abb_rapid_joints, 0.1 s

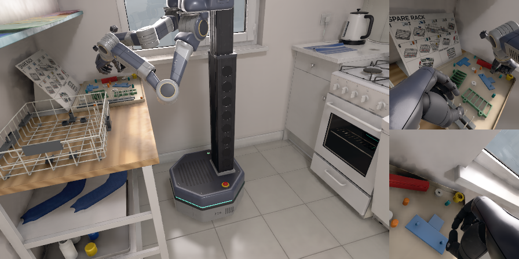R joints -48 80 97 91 -116 -71 76, 440 -308 914, 0 0 -100, -36 -93 0, 0, tips 18 36 106, 19 53 108, 6 44 74, -10 40 66, -22 39 60. L joints 37 46 -51 101 77 -80 25, 453 18 1034, -35 -61 -71, -86 51 0, 21, tips 15 -29 124, 21 -65 125, 4 -65 125, -12 -65 122, -27 -67 109. Torso joints 581. Base. Camera 340 1257 1328, -19 -85 -50, -97 25 -6
T_ROB_R: MoveAbsJ [-48.2,80.4,97.0,90.9,-116.1,-70.9,75.7], vmax, fine, tool0;
T_ROB_R: g_MoveTo 0.0;
T_ROB_R: Set_thumb [17.7,36.2,106.2];
T_ROB_R: Set_index [19.0,52.7,107.8];
T_ROB_R: Set_middle [6.1,43.6,74.5];
T_ROB_R: Set_ring [-10.2,40.0,66.3];
T_ROB_R: Set_little [-21.7,39.4,59.7];
T_ROB_L: MoveAbsJ [36.7,46.2,-50.5,100.8,76.9,-79.7,25.5], vmax, fine, tool0;
T_ROB_L: g_MoveTo 20.5;
T_ROB_L: Set_thumb [14.8,-29.2,124.4];
T_ROB_L: Set_index [20.7,-64.8,125.3];
T_ROB_L: Set_middle [4.1,-64.7,125.5];
T_ROB_L: Set_ring [-12.4,-65.0,121.8];
T_ROB_L: Set_little [-27.4,-67.5,109.4];
Set_torso [581.1];
Set_base [0.0,0.0,0.0];

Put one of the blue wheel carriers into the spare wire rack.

T_ROB_R: MoveAbsJ [-47.0,79.6,97.1,89.1,-115.7,-71.1,76.8], vmax, fine, tool0;
T_ROB_R: Set_thumb [17.7,36.3,106.2];
T_ROB_R: Set_index [18.0,57.7,107.8];
T_ROB_R: Set_middle [6.0,43.7,74.7];
T_ROB_R: Set_ring [-10.2,39.7,66.5];
T_ROB_R: Set_little [-21.5,39.4,59.8];
T_ROB_L: g_MoveTo 20.6;
T_ROB_L: Set_thumb [15.0,-29.1,124.4];
T_ROB_L: Set_index [20.7,-64.2,125.2];
T_ROB_L: Set_middle [4.1,-64.8,125.4];
T_ROB_L: Set_ring [-12.4,-65.1,121.7];
T_ROB_L: Set_little [-27.4,-67.6,109.4];
Set_base [-0.2,0.1,0.0];
